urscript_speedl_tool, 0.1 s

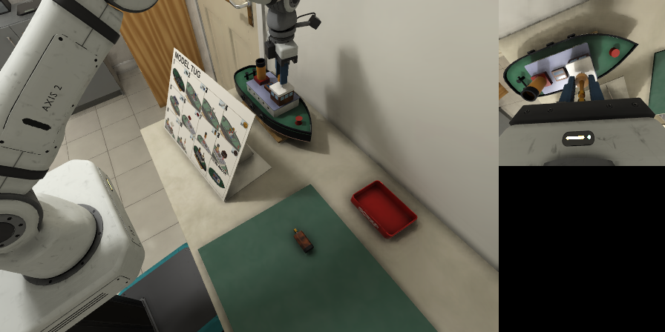R 50 473 650, -1 100 0, 29 0 -96, 25. Base. Camera 675, -8 82 57, 99 10 0

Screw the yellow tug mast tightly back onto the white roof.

speedl(in_tool([0.013, -0.001, 0.019, 0.00, 0.00, 0.00]), a=5)
rq_move(216)
set_base([0.000, 0.000, 0.00])
